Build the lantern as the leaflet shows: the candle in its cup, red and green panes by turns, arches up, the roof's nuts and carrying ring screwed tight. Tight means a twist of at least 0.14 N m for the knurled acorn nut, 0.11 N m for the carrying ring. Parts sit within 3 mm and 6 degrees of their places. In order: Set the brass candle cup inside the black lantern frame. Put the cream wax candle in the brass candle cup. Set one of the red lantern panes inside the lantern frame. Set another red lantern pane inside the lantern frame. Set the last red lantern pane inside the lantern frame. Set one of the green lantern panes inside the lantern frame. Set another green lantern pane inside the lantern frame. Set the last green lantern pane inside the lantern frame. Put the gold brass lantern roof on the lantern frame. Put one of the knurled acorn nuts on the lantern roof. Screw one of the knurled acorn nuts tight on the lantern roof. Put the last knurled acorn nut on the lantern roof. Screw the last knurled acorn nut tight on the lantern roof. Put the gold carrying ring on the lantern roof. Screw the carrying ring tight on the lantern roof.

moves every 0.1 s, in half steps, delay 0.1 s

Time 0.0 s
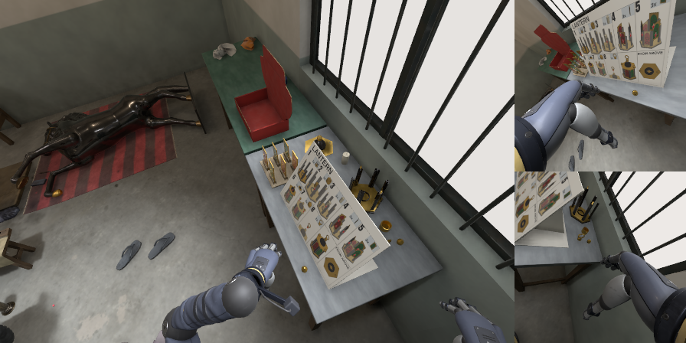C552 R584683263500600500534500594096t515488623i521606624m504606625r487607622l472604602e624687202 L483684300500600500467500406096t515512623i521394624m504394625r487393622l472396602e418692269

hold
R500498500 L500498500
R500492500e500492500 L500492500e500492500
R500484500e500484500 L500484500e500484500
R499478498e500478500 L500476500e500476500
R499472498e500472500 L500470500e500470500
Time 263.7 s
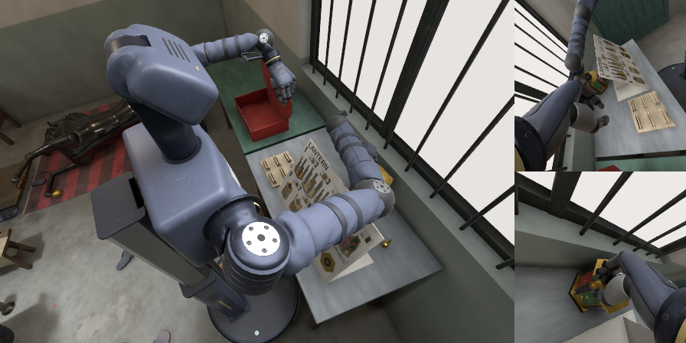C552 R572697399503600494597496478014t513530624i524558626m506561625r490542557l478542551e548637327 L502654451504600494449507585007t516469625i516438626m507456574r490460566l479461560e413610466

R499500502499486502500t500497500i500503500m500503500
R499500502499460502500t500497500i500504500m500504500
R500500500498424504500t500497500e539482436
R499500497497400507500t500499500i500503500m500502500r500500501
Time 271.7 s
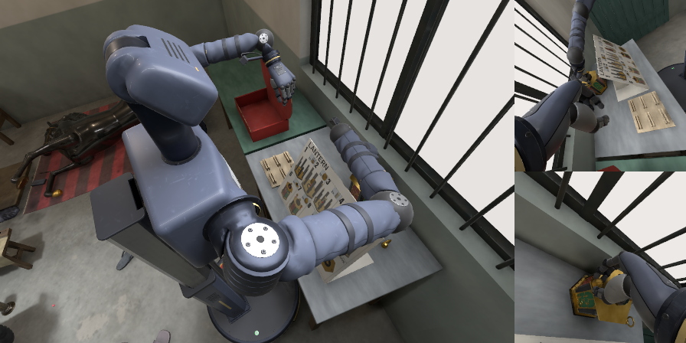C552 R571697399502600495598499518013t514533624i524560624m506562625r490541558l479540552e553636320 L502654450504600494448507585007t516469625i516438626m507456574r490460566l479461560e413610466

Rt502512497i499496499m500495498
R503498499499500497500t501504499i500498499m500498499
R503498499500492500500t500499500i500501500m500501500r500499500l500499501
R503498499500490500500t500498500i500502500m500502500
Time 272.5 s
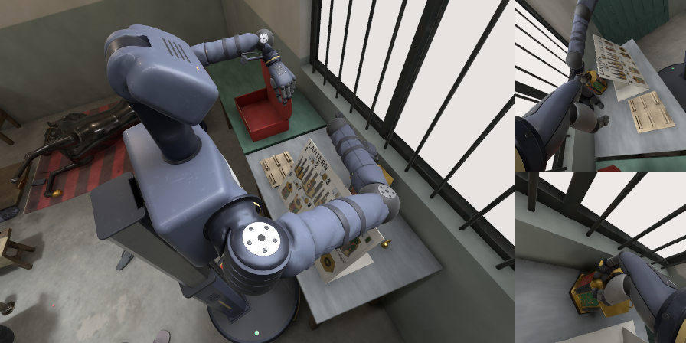C552 R572697399503600494600497499021t513529625i524564625m506566625r490541557l478540552e551637322 L502654451504600494448507585007t516469625i516438626m507456574r490460566l479461560e413610466

R497500496498394508500t502506500i500498501m501496500r500500509l501499507e537474416
R496500498498392508500i500497501m501495500
R496498500499394506500t501506500i500496500m500495500r500500507l501500506e525464443
R497498501499408506500t500500499i500494500m500495500e519460465
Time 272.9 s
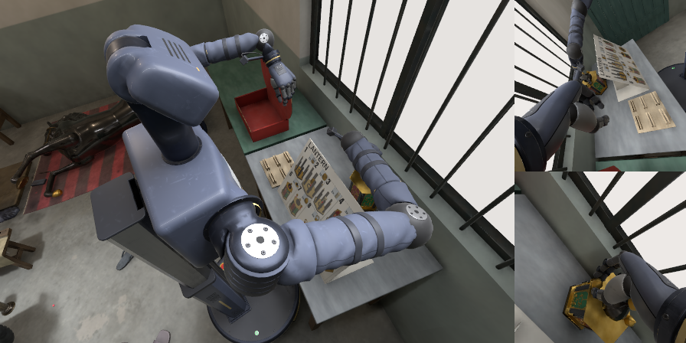C552 R572697399502600493573503568018t515530625i524563626m506563625r490540564l479539558e559631306 L502653450504600494448507585007t516469625i516438626m507456574r490460566l479461560e413610466

R500498500499422506500i500494500m500499500
R500500500500432504500i500494500m500500499
R500498500501458503500t500506499i499498499m500497499
R500498500502490501500t500513497i499497498m500494498r500500498l500500498
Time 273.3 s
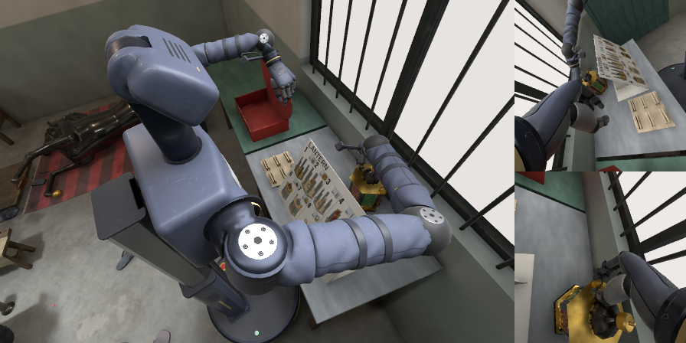C552 R571697399503600493521506598016t516529624i524558626m506562626r490540566l479539560e562626301 L502654451504600494448507585007t516469625i516438626m507456574r490460566l479461560e413610466

R500500500500528500500t501517495i498495497m500492497r500500497e496514498
R500500500501558498500t500513497i499495498m500494498l501500497
R502498501503574495500r500500497
R502498501503588493500t501513496m499493497r500500497l501501497
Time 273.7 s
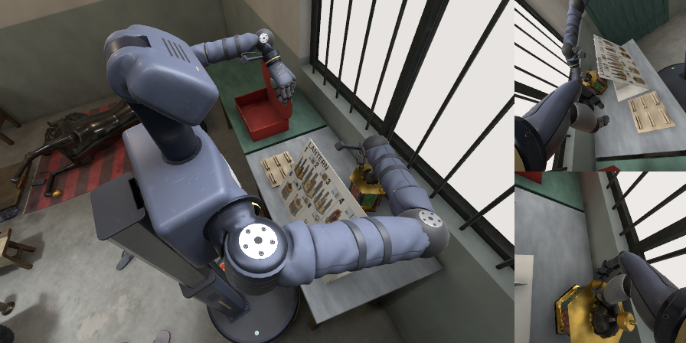C552 R571697399502600493535505594014t515531624i524558625m507562626r490540563l479539557e561628301 L502654450504600494448507585007t516469625i516438626m507456574r490460566l479461560e413610466

R502500501503600493500t502515495i498493497m499492496r500500497
R504500502503608493500t502516495m499491496r500500497l500500498
R504500502503612495500r500500497l500500498e463528584
R502498501501614494500l500500498
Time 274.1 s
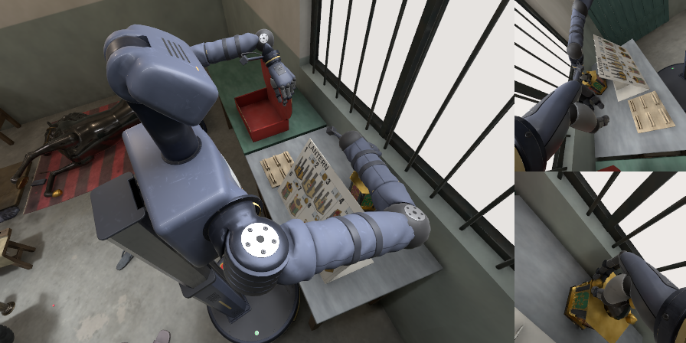C552 R572697399502600495587501549013t515531624i523558625m506561625r490540560l479540554e557634310 L502654450504600494448507585007t516469625i516438626m507456574r490460566l479461559e413610466

R503498499502608492500e449516593
R501500498501572494500r499501499l500501498
hold
hold
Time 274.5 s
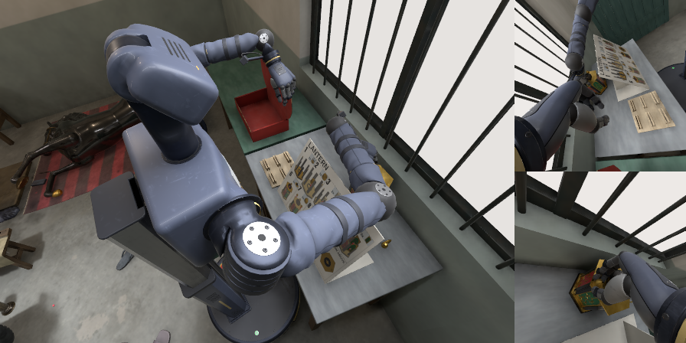C552 R572697399503600495598496480013t515532624i523558625m506561625r490540558l479540552e548638326 L502654451504600494448507585007t516469625i516438626m507456574r490460566l479461560e413610466

Rr500501499l500501499
hold
hold
R498498499500496500500t502513496i499494498m500493497r500501499
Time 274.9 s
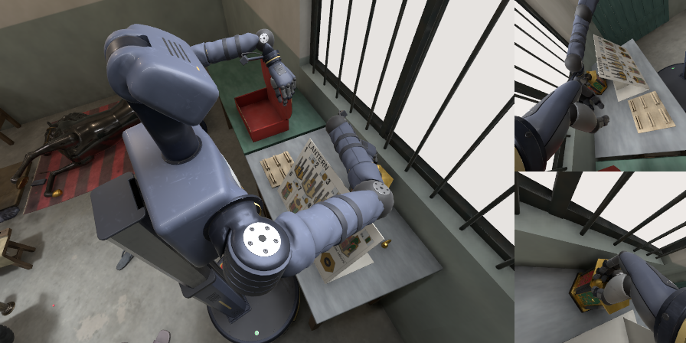C552 R572697399503600494598496478013t515532624i523558625m506561625r490541556l478542551e548638327 L502654450504600494448507585007t516469625i516438626m507456574r490460566l479461560e413610466

R498498499500492500500t501505499i500498499m500497499r500501500
R500498500499488502500t500499500i500501500m500501500r500500501
R500498500499482502500t499498500i500502500m500502500r500499501
R500498500499450502500t499497500i500503500m500503500
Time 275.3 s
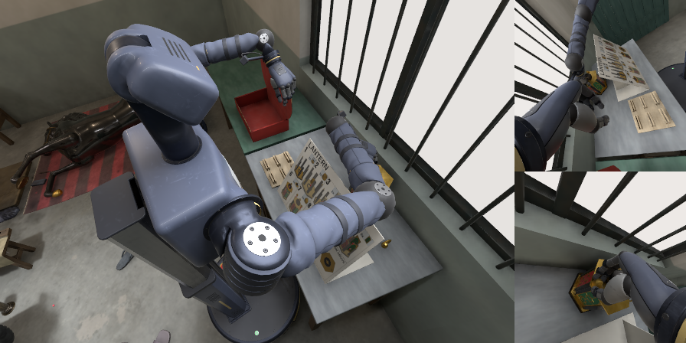C552 R572697399502600494599497483015t516531624i524560625m506562626r490542556l478542551e549638326 L502654450504600494448507585007t516469625i516438626m507456574r490460566l479461560e413610466

R500500500498414504500t500496500i500504500m500504500e543480427
R499500497497398507500t500496500i500505500m500504500r500500503l500498504
R498500495498394508500t500505500i500496500m501494499r500499509l501497509
R497500496498392508500i500496500m501494499e531474424
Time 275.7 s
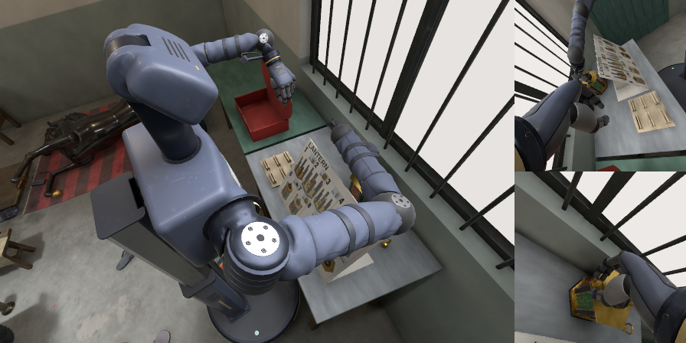C552 R572697399503600493594500535024t515527624i524564625m506567626r490541558l478541551e556634314 L502654451504600494448507585007t516469625i516438626m507456574r490460566l479461560e413610466

R496500498499394506500i500495500m500494500
R497500501499408506500t500502499i500499499m500499499e518462466
R498500499499420506500t500508497i499496498m500496498r500500499l500501499
R500500500499432506500t500514496i499495498m500494497r500500497l500500497
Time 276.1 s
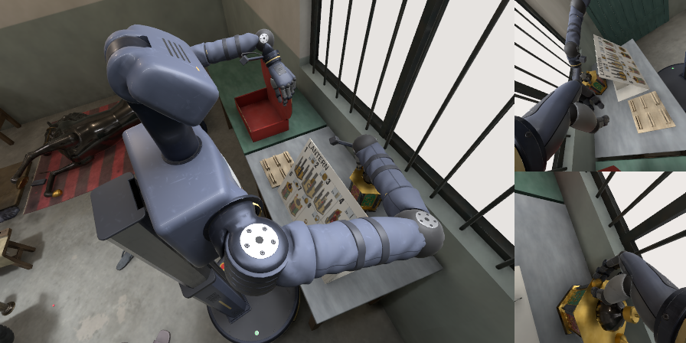C552 R571697399503600493545505589016t516530625i524560625m506562626r490540566l479539559e561628302 L502654450504600494448507585007t516469625i516438626m507456574r490460566l479461560e413610466

R499498502501458503500t500516495i499494498m499492497l501500497
R499498502502490501500t499513496i499496499m499494498r500500497l501500497
R499500502501528498500t500514496i499496499m500494498r500500497e497514496
R499500502502558496500t500515495l500500498
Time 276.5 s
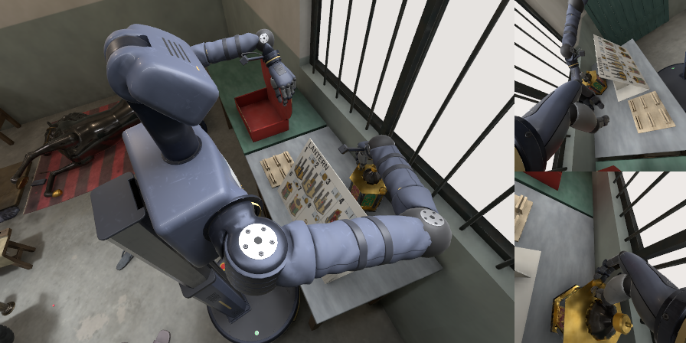C552 R571697399503600494514506599014t516531624i524559624m506561625r490540563l479539557e561626301 L502654450504600494448507585007t516469625i516438626m507456574r490460566l479461559e413610466

R502498501502576496500m500493497r500500497l500500498
R504498502503590495500l500500498
R504498502502602492500r500501497l500501498
R504498502502608492500
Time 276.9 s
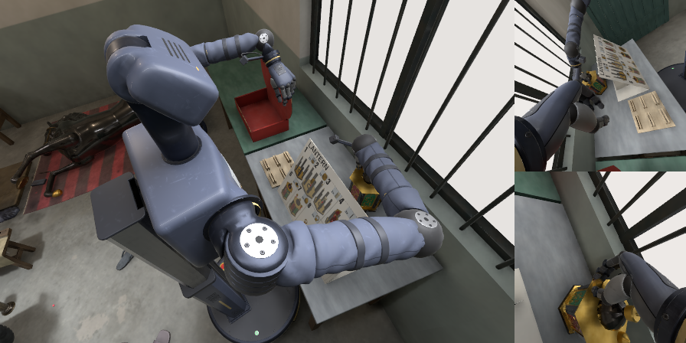C552 R571697399501600494562504578013t515532624i523559625m506562625r490540559l479539554e560631303 L502654450504600494448507585007t516469625i516438626m507456574r490460566l479461559e413610466

R504498502502612492500e463526582
R504498500502614492500r499501499l500501499
R504498500502608492500
R503498499501572494500e463506564
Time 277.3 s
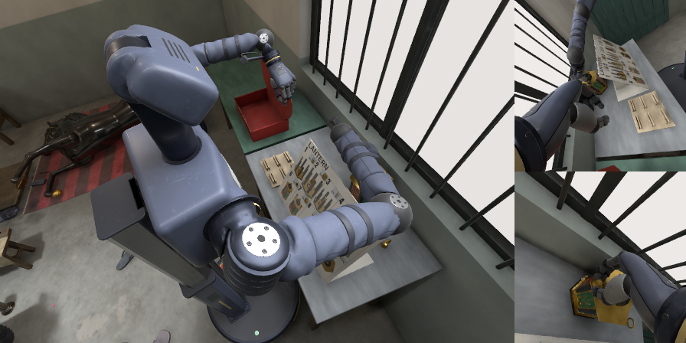C552 R571697399501600495598500520013t515532624i523559625m506562625r490541557l479540552e552637319 L502654450504600494448507585007t516469625i516438626m507456574r490460566l479461559e413610466

Rt500511497m500493497r500501499l500501499
R502498496498502499500t501504499i500499500m500497499l500500499
R502498496498492499500t501499500i500501500m500500499r500499500l500499500
R501498498498490499500t500498500i500502500m500502500r500499501l500499501
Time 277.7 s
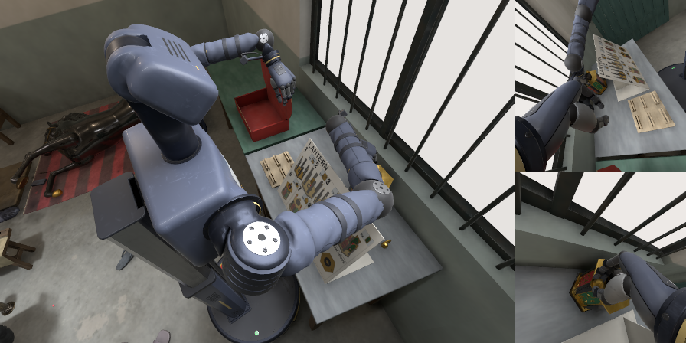C552 R572697399502600494598497479014t515532624i524559625m506562625r490542556l478542551e548638327 L502654451504600494449507585007t516469625i516438626m507456574r490460566l479461560e413610466

R501498498500484500500t500497500i500503500m500503500
R500500500498452504500t500497500i500504500m500504500
R499502497497418505500
R499500497499398506500t500499500i500503500r500500502l501500502e544478415
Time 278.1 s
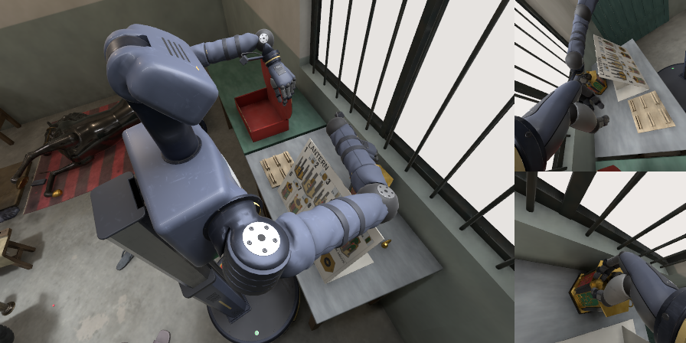C552 R572697399503600494600497497021t515528624i524562625m506566625r490541557l478541552e551637322 L502654451504600494448507585007t516469625i516438626m507456574r490460566l479461559e413610466

R499500497498394508500t500504500i500498500m500497500r500499509l501498508
R499500497497392507500t500505500m500496500
R496500498499394506500t499500500m500495500e526470439
R498500499499404506500t499498500i500497500m500495500e521460461
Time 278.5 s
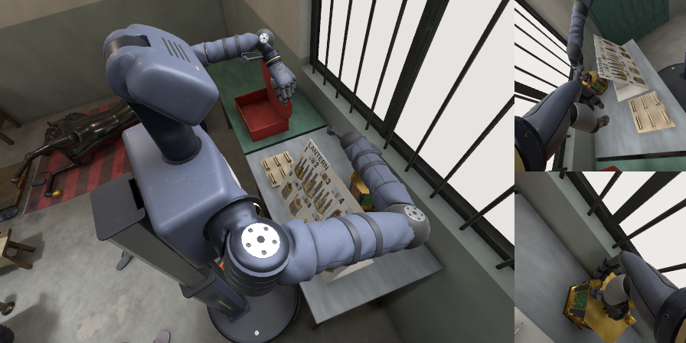C552 R572697399502600493574503567019t516530624i524562625m506564625r490540565l479539558e558633306 L502654450504600494448507585007t516469625i516438626m507456574r490460566l479461560e413610466

R500498500499418506500m500501500
R500498500499430506500t500499500i500497500m500501500e508470497
R500498500503456504500t500503499i499500500m500498499
R500498500502488501500t501510498i499498499m500494498r500500498l500501498
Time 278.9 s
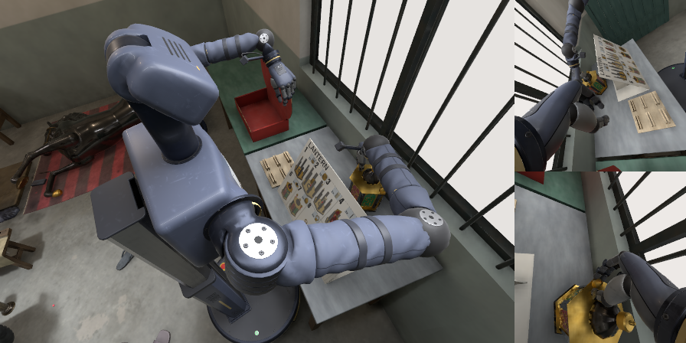C552 R571698399503600493527506596019t515528624i524560625m506563625r490540566l479539560e562626301 L502654450504600494448507585007t516469625i516438626m507456574r490460566l479461559e413610466

R498500499500526500500t501514496i499496498m500492497r500500497l501500497
R500500500501554498500t501510498m500495499r500500497l501501497
R499500502502566496500t501510498m500494498r500500497l501501497e497504512
R499500502503580495500t502511497i499495499m499493498r500500497
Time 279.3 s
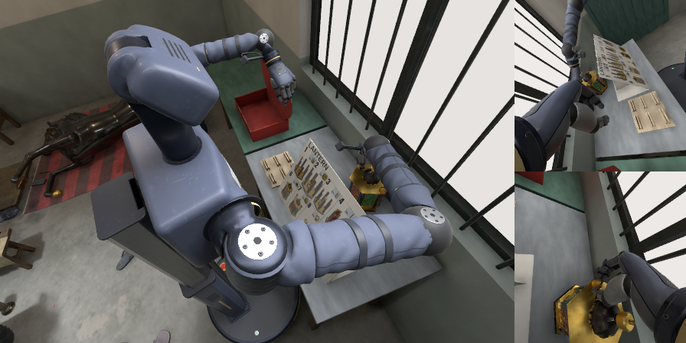C552 R571697399502600494533505594015t514531624i523560624m506561625r490540563l479539557e562625301 L502654450504600494448507585007t516469625i516438626m507456574r490460566l479461560e413610466

R500500500503596495500t502513496m499492497r500500497l500500498
R502500501503606493500i499494498r500500497l500500498e476526564
R502500501502610492500t502514496i499493498m500491497l500500498
R502500501502612492500r500501497l500501498
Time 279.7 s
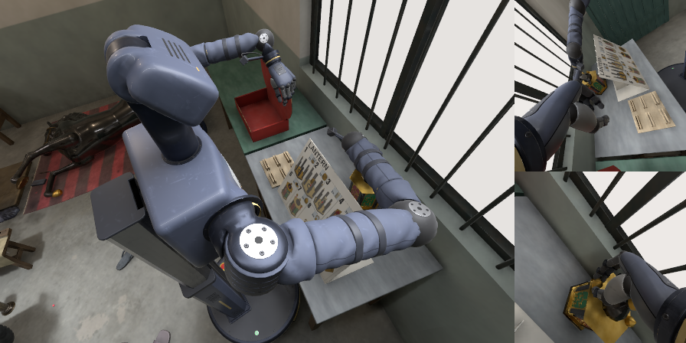C552 R572697399502600495584501554014t515531624i523560625m506560625r490540560l479540554e559630309 L502654450504600494448507585007t516469625i516438626m507456574r490460566l479461560e413610466

R502498501501614494500e449524595
R500500500500586496500
R498500499499540497500i499495498m500493496r500501499l500501499
R498498499498506499500t502507498i500497499m500496498
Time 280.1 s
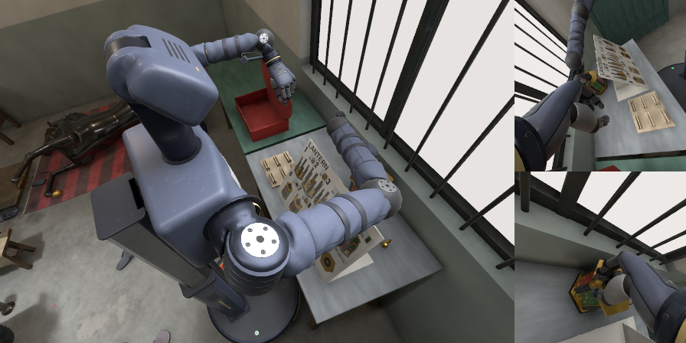C552 R572697399502600495598497482013t514531624i523559625m506560626r490541557l478541552e550635326 L502654451504600494448507585007t516469625i516438626m507456574r490460566l479461560e413610466

R500498500500492500500t500499500i500500499m500499500r500500501l500500501
R500498500500490500500t500498500i500501500m500501500r500499501l500499501
R500500500499488502500t500497500i500503500m500502500
R500500500498464504500t500496500i500504500m500504499
